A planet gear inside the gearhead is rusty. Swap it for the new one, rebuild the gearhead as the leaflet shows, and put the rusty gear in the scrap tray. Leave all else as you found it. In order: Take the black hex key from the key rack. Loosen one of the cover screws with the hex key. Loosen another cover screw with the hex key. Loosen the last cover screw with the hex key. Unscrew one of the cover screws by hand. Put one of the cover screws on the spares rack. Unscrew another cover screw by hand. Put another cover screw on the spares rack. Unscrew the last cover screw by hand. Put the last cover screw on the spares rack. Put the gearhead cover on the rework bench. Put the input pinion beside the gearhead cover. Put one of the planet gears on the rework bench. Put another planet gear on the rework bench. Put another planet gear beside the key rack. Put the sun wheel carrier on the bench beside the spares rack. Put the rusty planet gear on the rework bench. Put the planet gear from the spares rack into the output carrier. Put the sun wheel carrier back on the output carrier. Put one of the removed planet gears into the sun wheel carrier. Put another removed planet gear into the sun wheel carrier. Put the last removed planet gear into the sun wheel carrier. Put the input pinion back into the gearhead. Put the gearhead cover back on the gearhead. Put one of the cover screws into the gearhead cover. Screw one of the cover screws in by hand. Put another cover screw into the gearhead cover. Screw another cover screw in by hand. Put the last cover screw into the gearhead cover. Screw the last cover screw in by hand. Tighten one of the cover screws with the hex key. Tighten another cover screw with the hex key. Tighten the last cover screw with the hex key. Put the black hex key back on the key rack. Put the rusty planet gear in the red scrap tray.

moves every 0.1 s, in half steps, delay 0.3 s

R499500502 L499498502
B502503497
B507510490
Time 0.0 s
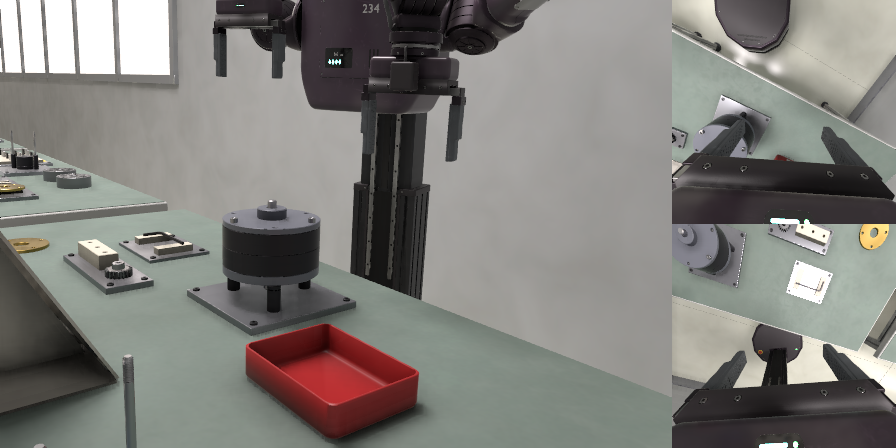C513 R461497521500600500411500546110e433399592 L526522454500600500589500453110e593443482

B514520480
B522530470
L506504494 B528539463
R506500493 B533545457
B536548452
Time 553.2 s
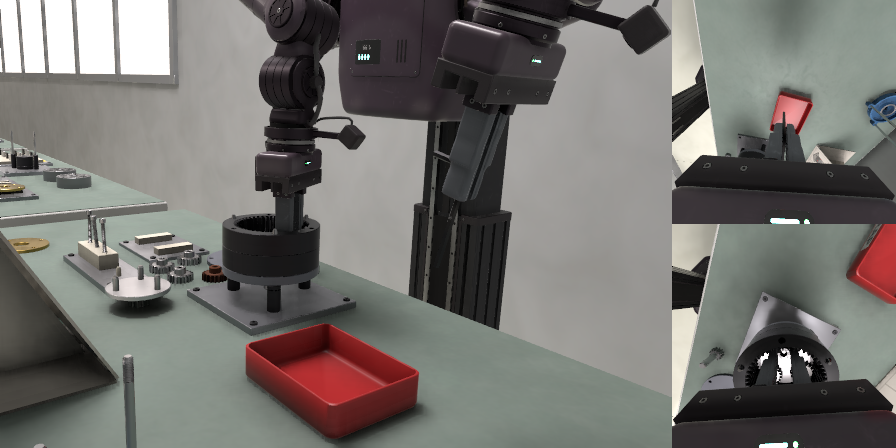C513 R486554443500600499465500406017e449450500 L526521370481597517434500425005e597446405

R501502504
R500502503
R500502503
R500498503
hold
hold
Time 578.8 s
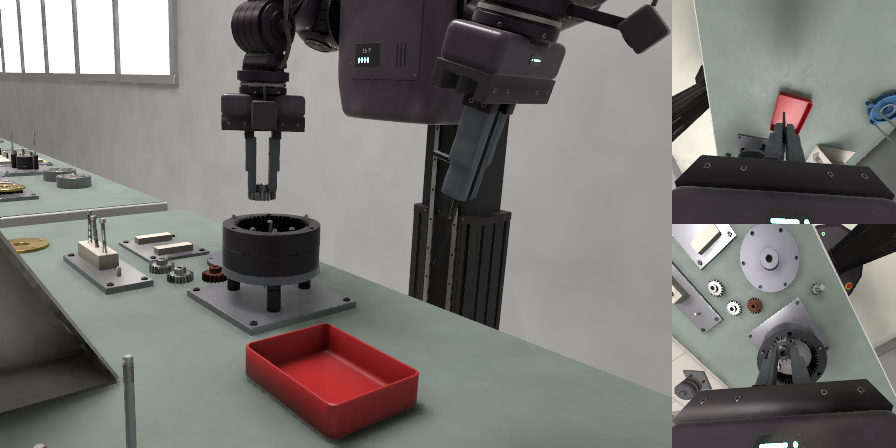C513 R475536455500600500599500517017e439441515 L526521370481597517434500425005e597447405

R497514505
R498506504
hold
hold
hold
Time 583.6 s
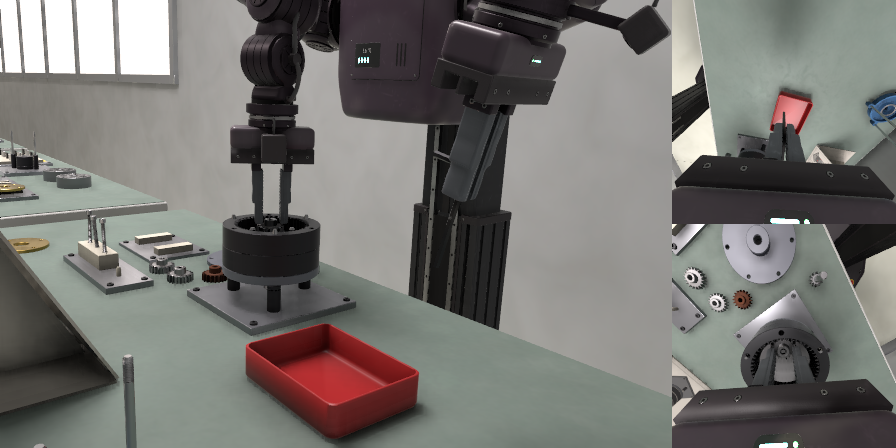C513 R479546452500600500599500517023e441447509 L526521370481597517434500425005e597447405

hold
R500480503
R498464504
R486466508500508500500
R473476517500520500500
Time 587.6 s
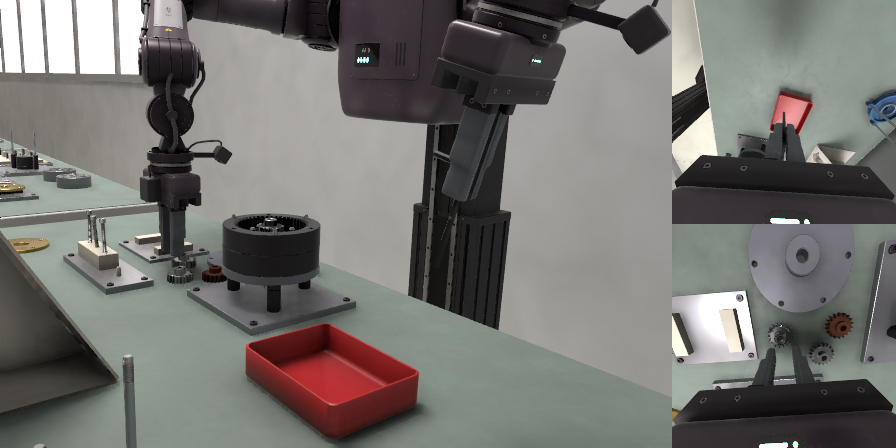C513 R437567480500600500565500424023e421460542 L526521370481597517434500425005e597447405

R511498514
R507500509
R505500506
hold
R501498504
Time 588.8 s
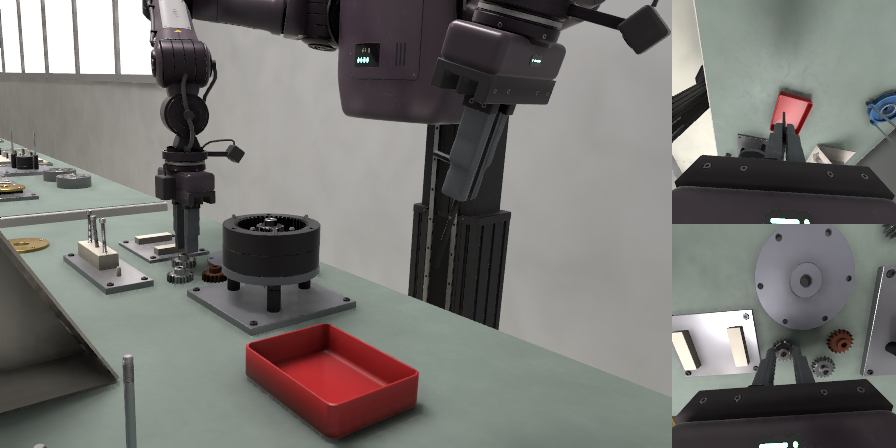C513 R441567485500600500565500424023e421460546 L526521370481597517434500425005e597447405

R502508503
R501508502
R500508503
R500508503
hold
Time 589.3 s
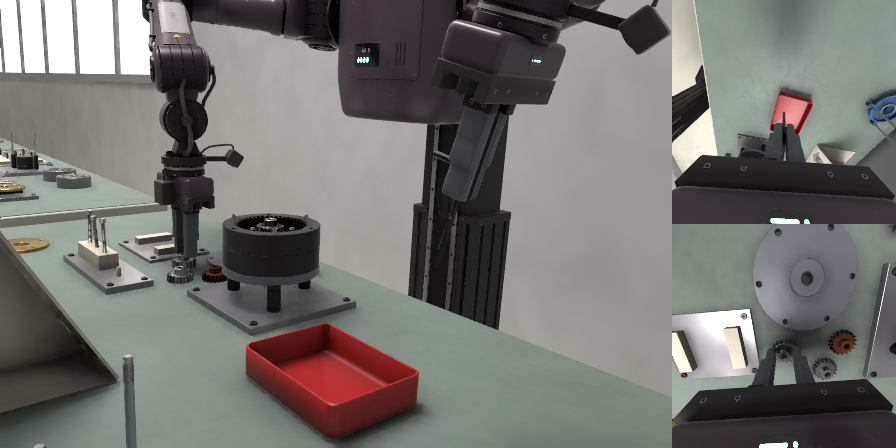C513 R441569484500600500565500424023e421461545 L526521370481597517434500425005e597447405

hold
hold
R500498503500500500477
hold
hold
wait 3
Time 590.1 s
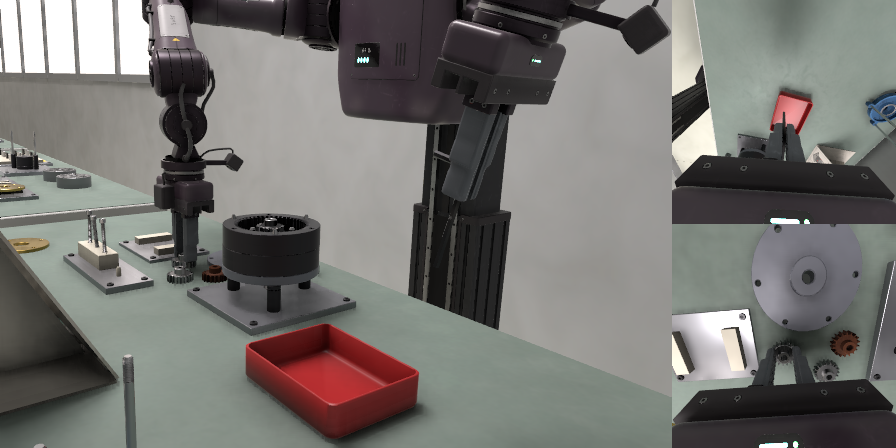C513 R441570484500600500565500424023e421462545 L526521370481597517434500425005e597447405

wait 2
R501490502
R501480502
R500466503
R504456502
R512444490e505468491
R522434477500502500500
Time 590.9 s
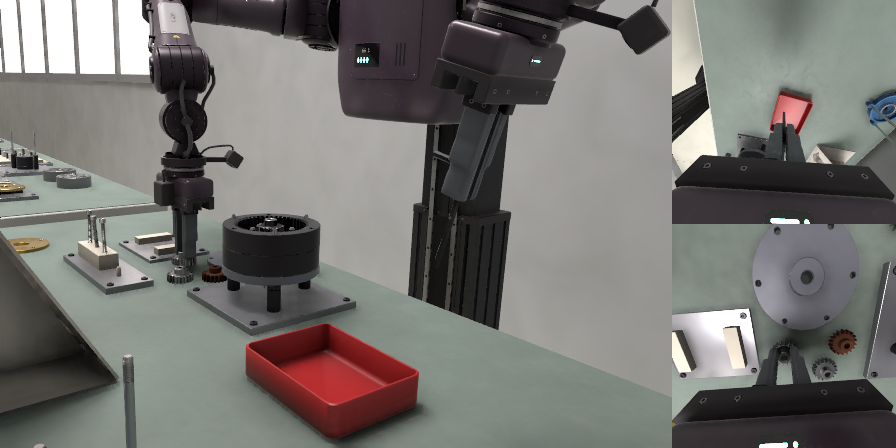C513 R441568484500600500565500424017e421461545 L526521370481597517434500425005e597447405

R527428470
R531428468
R534436463e519462459
R539446456e527452448
R544456447
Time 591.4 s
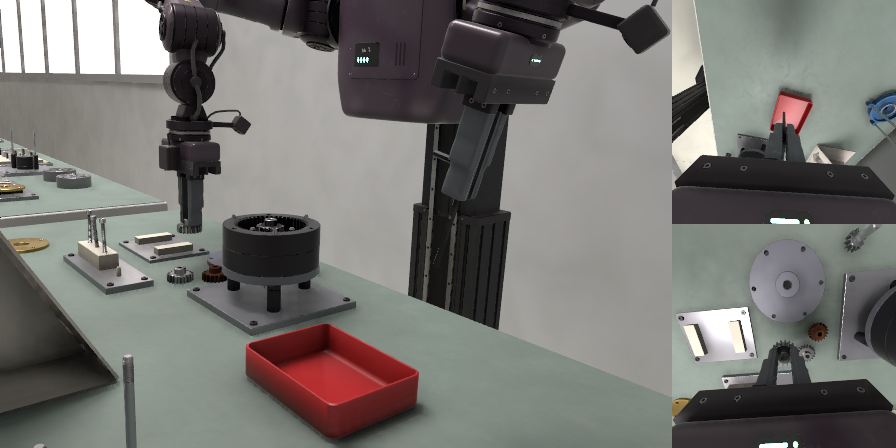C513 R445553480500600500564500423017e422453543 L526521370481597517434500425005e597447405

R547464440
R548468438e535480431
R547472440e546466433
R543482445498500501500
R541496452
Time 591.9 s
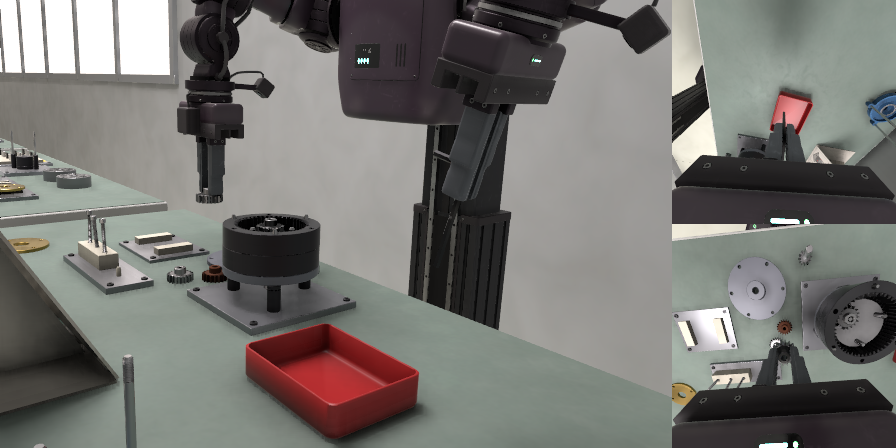C513 R455540467500600500564500423017e429444530 L526521370481597517434500425005e597447405

R539502453
R539504453e540506448
R538504454
R534506460
R522512477
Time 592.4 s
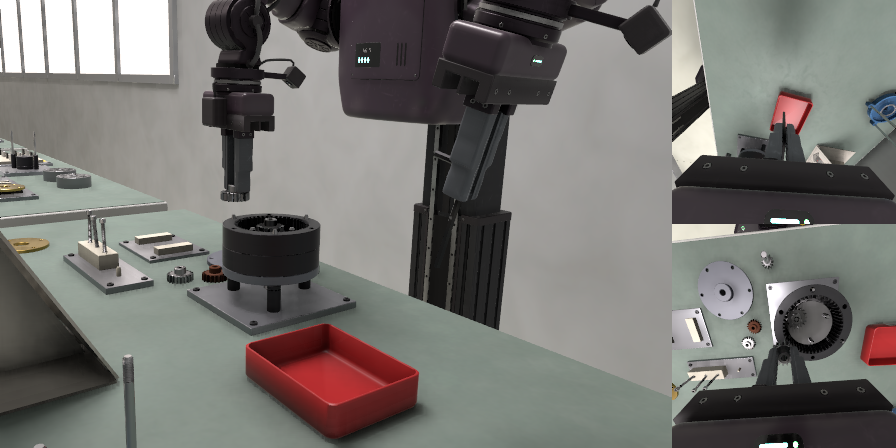C513 R468536450500600500564500423017e439440514 L526521370480597517434500425005e597447405

R507520497
R498518504
R498512504
hold
R501500504
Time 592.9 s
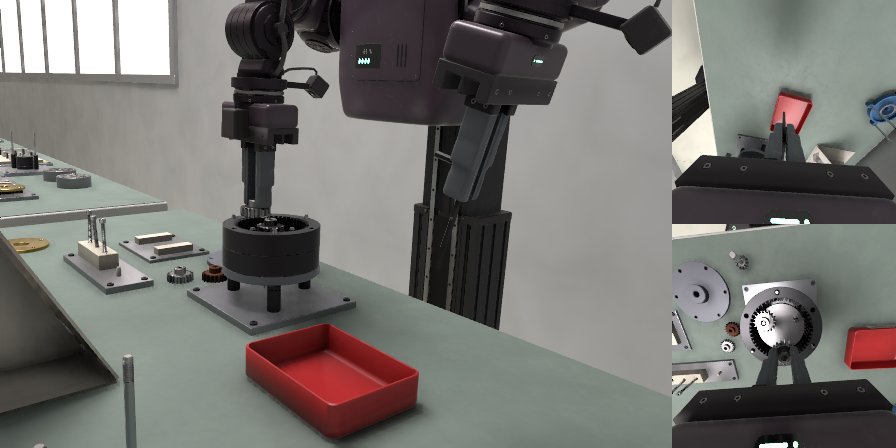C513 R475539441500600500564501423017e446443505 L526521370480597517434500425005e597447405

hold
hold
R500498503
R498500504500498500500
R498504504500496500500
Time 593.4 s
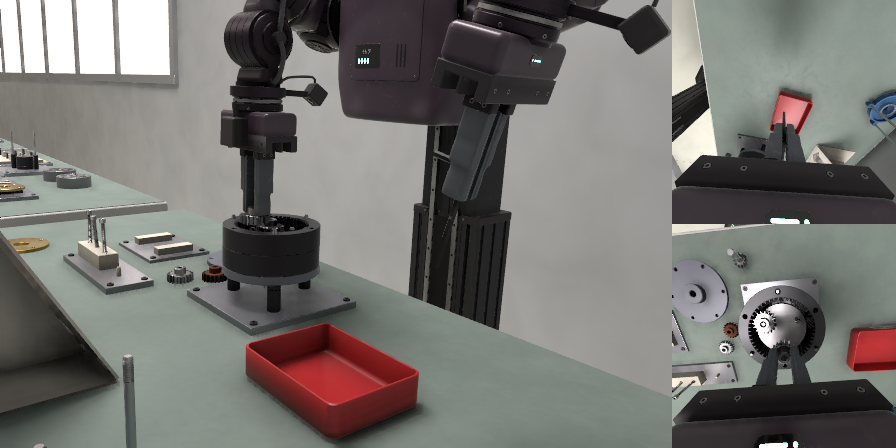C513 R475541441500600500564500423017e446444505 L526521370481597517434500425005e597447405

R498506504
R498506504
R500506503
R500506503
R500506503
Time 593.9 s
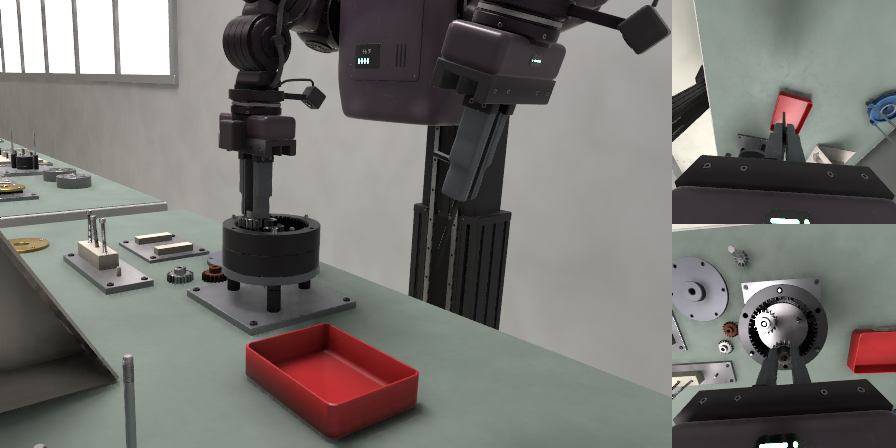C513 R475542441500600500565500424017e446445505 L526521370481597517434500425005e597447405

R501506504
R501506504
R500506503
R501506502
R501506502
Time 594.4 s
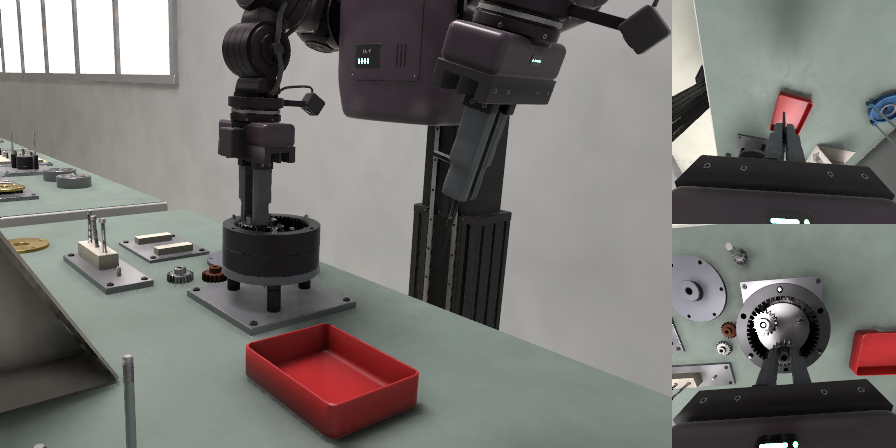C513 R475544441500600500565500424017e446446504 L526521370481597517434500425005e597447405

R500504503
R501502504
R501502504
R500502503
R500502503
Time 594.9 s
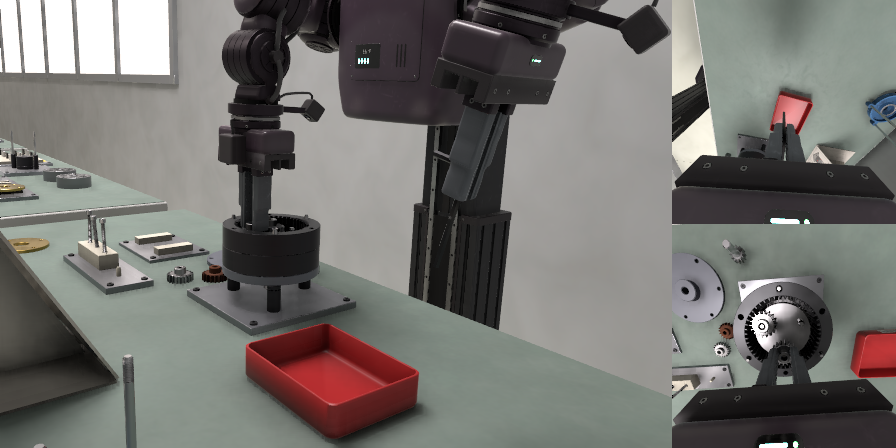C513 R475546441500600500565500424017e446447504 L526521370481597517434500425005e597447405

R501504504
R501504504
R500502503
R500498503
hold
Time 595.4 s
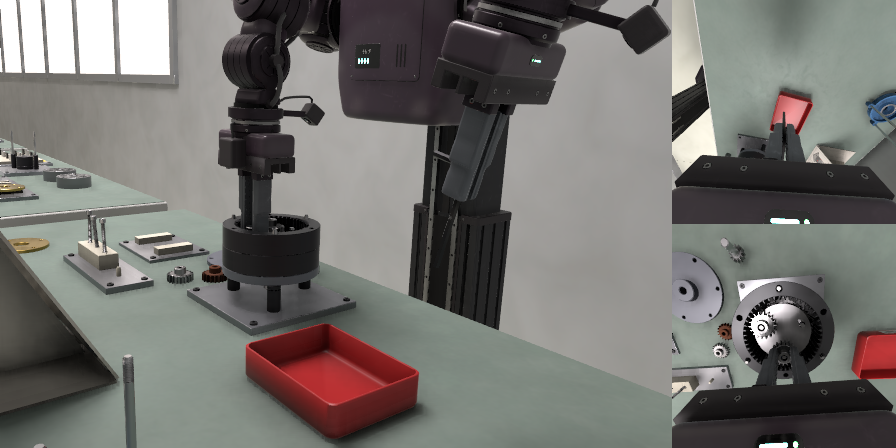C513 R475548441500600500565500424017e446448504 L526521370481597517434500425005e597447405

hold
hold
hold
hold
R501498504500500500515
R501498504500500500506
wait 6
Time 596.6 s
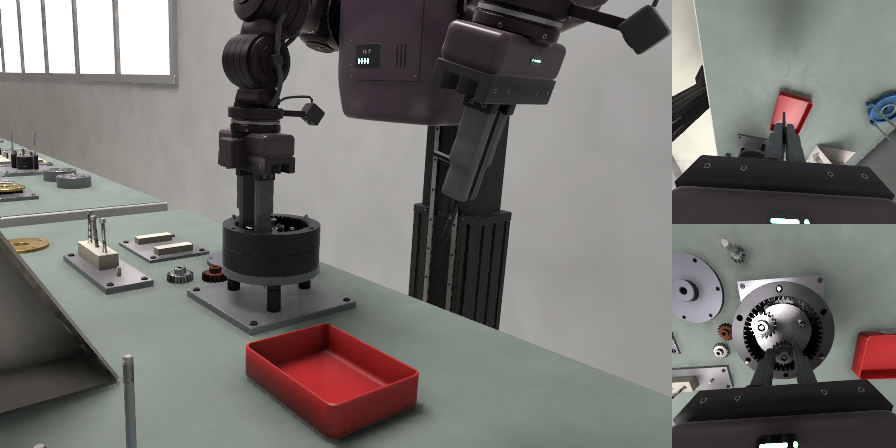C513 R475548441500600500565500424032e446448504 L526521370481597517434500425005e597447405

hold
R500494503
R500488503
R502480503
R502482503
R500490503
hold
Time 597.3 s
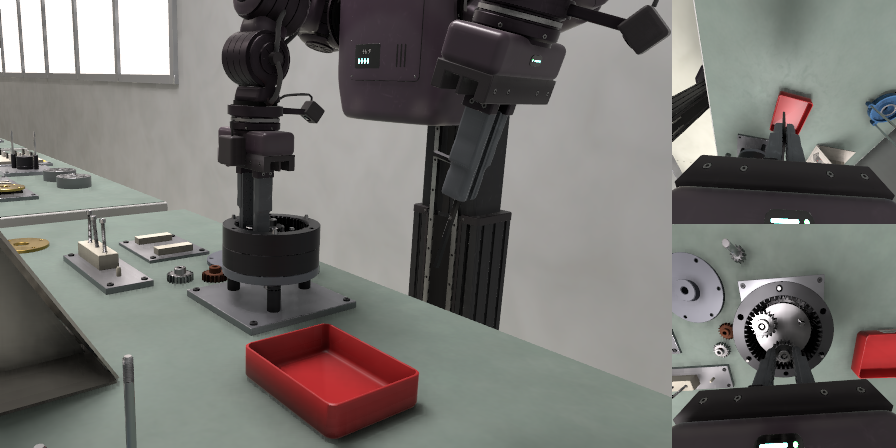C513 R474547441500600500565500424023e446447504 L526521370481597517434500425005e597447405

R500498503
hold
R501490504 Le493488498
R502472503
R495462507498504501500
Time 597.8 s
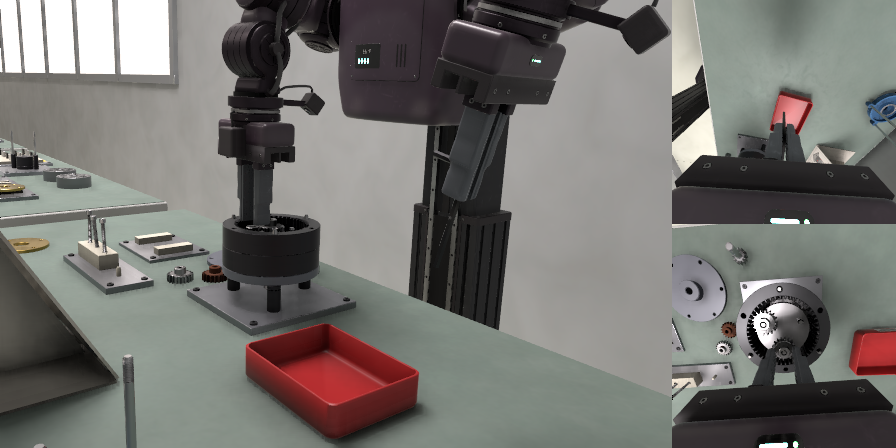C513 R475544441500600500565500424023e446446504 L526521370481597517434500425005e597447405

R483470517500516500500
R472480522500526500500
R464494529500530500500
R460502530500532500500
R461502528500534500500
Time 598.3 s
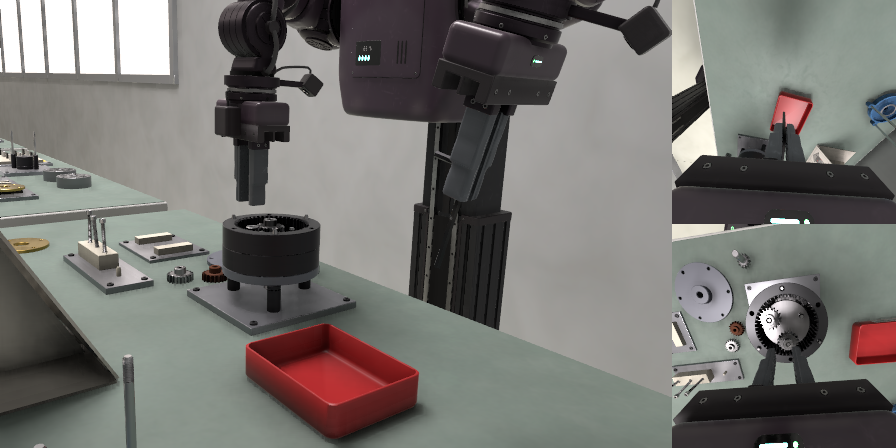C513 R472537443500600500559500419023e444442507 L526521370480597517434500425005e597446405

R463500530500534500500
R464500532500534500500
R463502530500534500500e481498528
R463502530500534500500e487488526
R464506532500534500504e487490526
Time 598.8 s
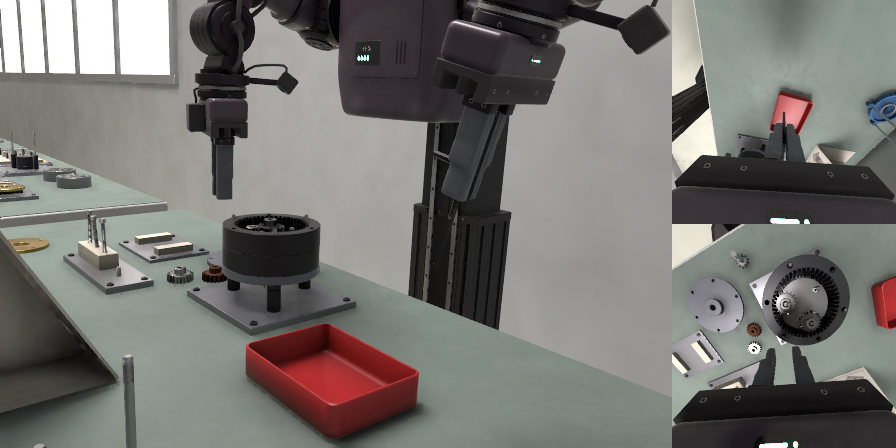C513 R461538450500600500531500405023e437444515 L526521370481597517434500425005e597446405

R465514530500534500500
R467526529500534500500
R470540529500534500500
R471548531500534500504
R473552530498532501497
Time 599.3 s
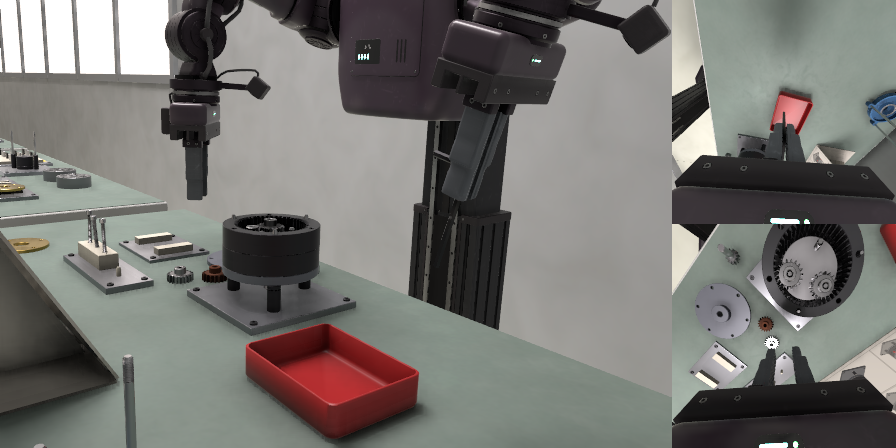C513 R451540458500600500498500400023e432443523 L526521370480597517434500425005e597446405

R476550527498530501500
R482546522500522500500
R489540512500512500507
R495536504500506500500e502516490
R500534503
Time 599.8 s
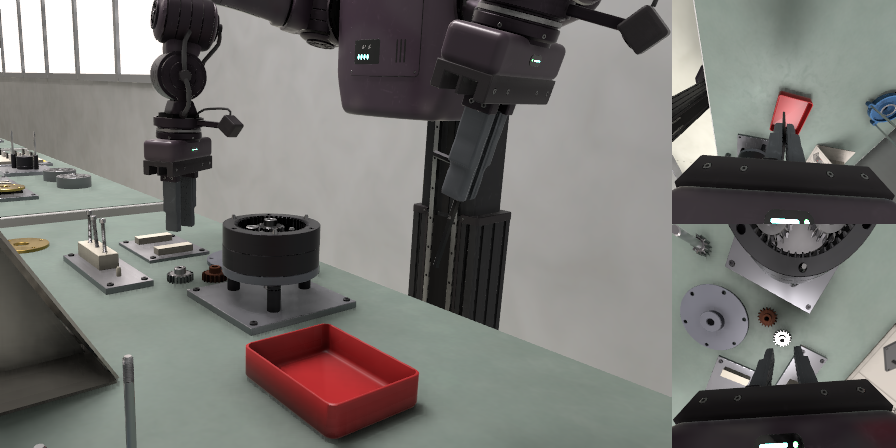C513 R444554465500600500468500405027e426452529 L526521370481597517434500425005e597446405

R501530502
R501528504
R498522504
R500514503
hold
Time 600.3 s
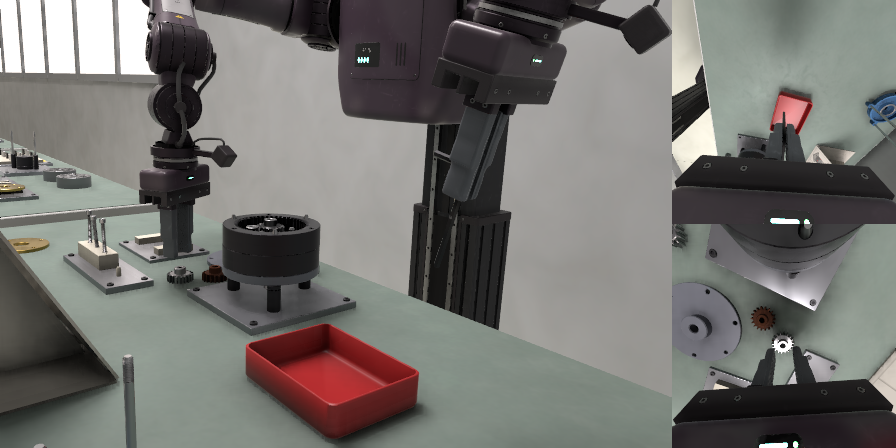C513 R443564465500600501465500406024e426457528 L526521370480597517434500425005e597447405

hold
hold
R501500504498500501503
R501502504
R501504504
R501506504
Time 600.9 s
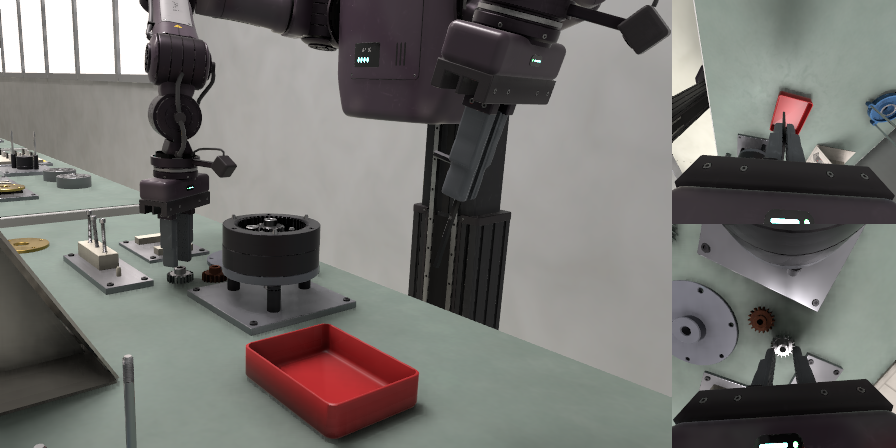C513 R443567465500600500465500406024e426459527 L526521370481597517434500425005e597447405

R501508504500500500503
R500508503500500500495
R500508503
R500508503
R500506503499500498506
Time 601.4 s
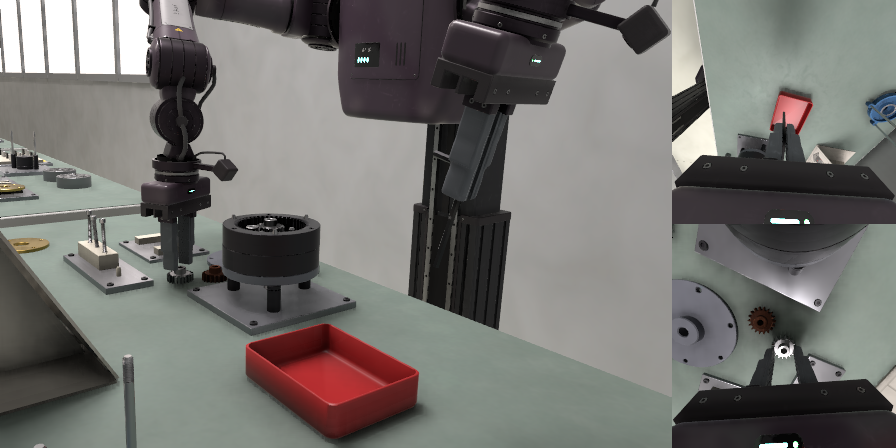C513 R443568466499600500465500406027e426460527 L526521370481597517434500425005e597447405

hold
R501500504500500500500
hold
hold
hold
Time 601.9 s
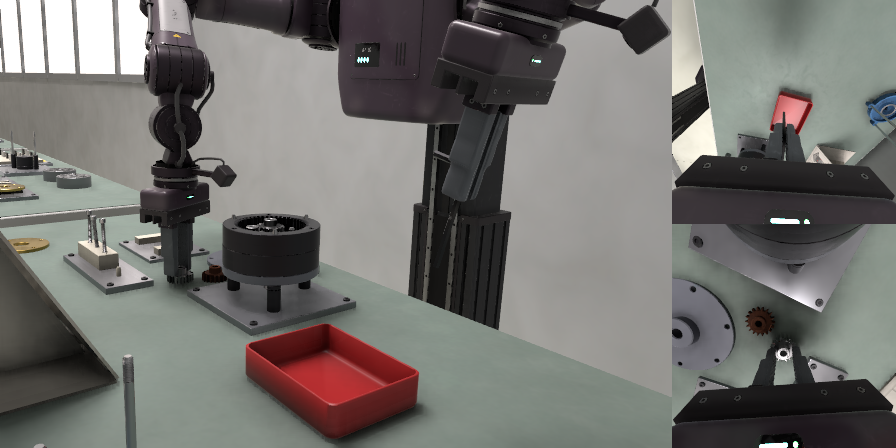C513 R443570466500600500465500406023e426462527 L526521370481597517434500425005e597447405

hold
R500498503500500500476
hold
hold
hold
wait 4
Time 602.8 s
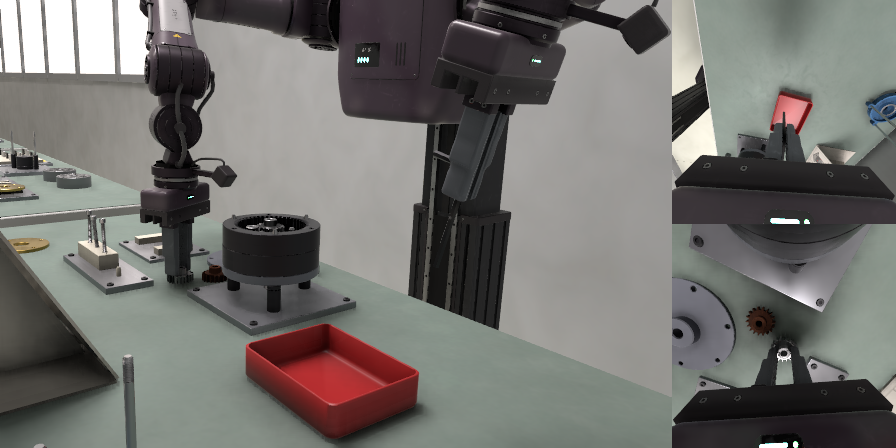C513 R443570466500600500465500406016e426462527 L526521370481597517434500425005e597447405

R501490502
R502480503
R502466503
R501456502
R506440498
R513426494
R518418491e509456498
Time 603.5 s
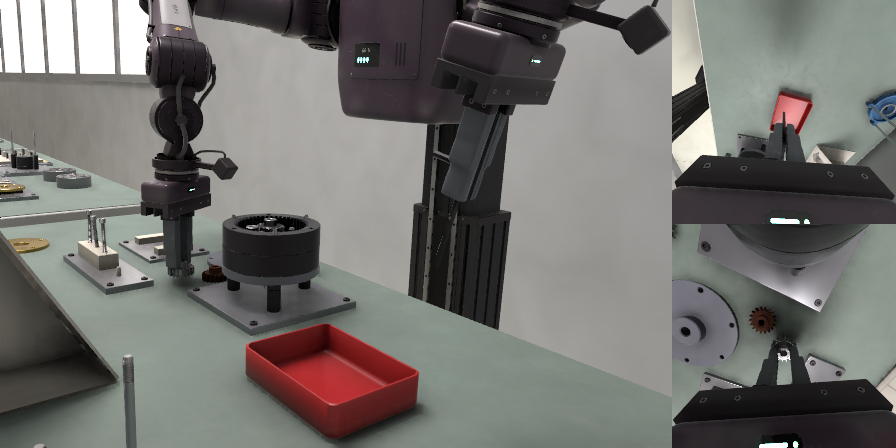C513 R443568466500600500465500406016e426460528 L526521370481597517434500425005e597447405

R520420489
R535434483
R551450474
R563460467e531470455
R567464465e540462450
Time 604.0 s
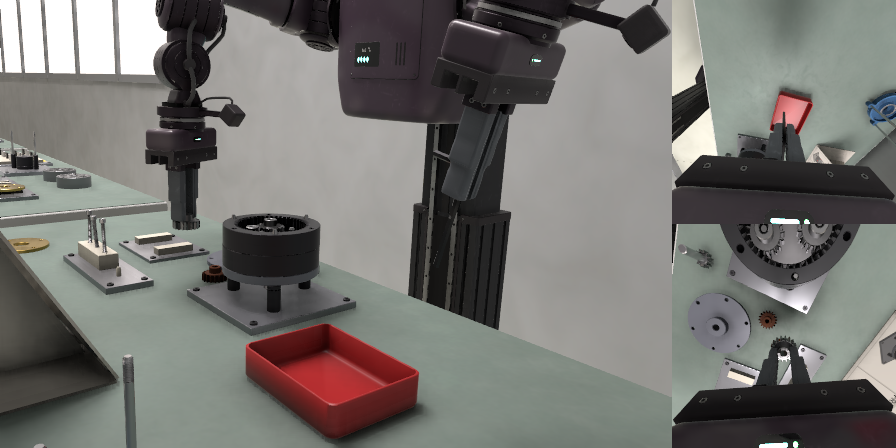C513 R446547463500600500465500406016e427449530 L526521370481597517434500425005e597447405

R568470466
R567478469
R561490474499500498500
R558498477e532502457
R557502475
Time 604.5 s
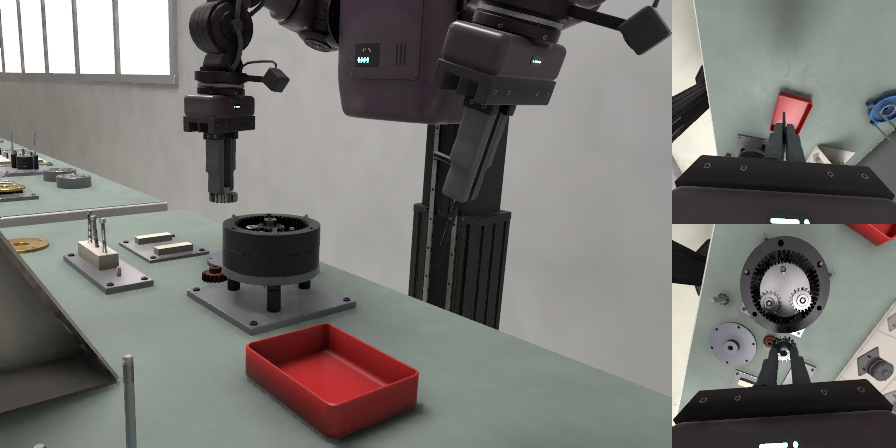C513 R463536454500600500465500406016e435442519 L526521370481597517434500425005e597447405

R557502475
R557504478
R551506480
R530514489
R510520500
